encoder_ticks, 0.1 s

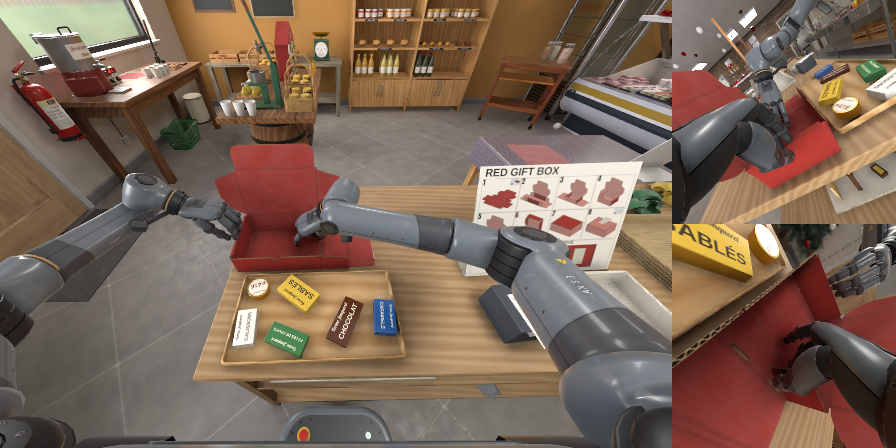R joints 63 33 -71 94 64 -51 -28, 588 62 847, 36 -11 -93, -5 99 -14, 29, tips 16 32 125, 29 110 121, 6 46 112, -15 79 121. L joints 39 67 -49 62 -40 82 80, 547 298 906, -3 -36 -93, -5 93 -35, 9, tips 16 -34 124, 25 -61 125, 6 -59 124, -14 -59 121. Torso joints 625. Base. Head 0 46. Camera 126 -2 1381, 70 0 -72, 0 -100 0
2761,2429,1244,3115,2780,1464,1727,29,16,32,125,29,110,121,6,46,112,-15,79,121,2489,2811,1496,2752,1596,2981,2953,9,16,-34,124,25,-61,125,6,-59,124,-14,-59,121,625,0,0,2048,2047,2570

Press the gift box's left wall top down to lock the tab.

2764,2417,1233,3099,2780,1456,1723,14,18,47,120,29,108,122,6,38,106,-15,79,121,2493,2798,1485,2736,1585,2980,2948,10,17,-34,124,25,-55,122,6,-66,126,-14,-59,121,624,0,0,2048,2048,2570
